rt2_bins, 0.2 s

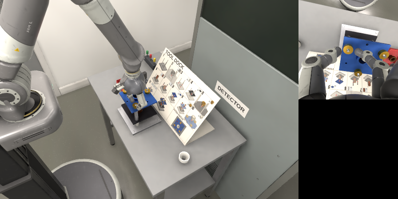R 469 -31 1011, 0 0 -100, -15 99 0, 33, tips 0 -30 176, 30 125 156, 0 27 178, -30 125 157. Base. Camera 211 -651 1792, 31 58 -75, 88 -48 -1

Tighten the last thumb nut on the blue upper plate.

0 128 128 128 128 130 217 199 128 128 128 128 128 128 128 128 128 128 128 128 128 128 128
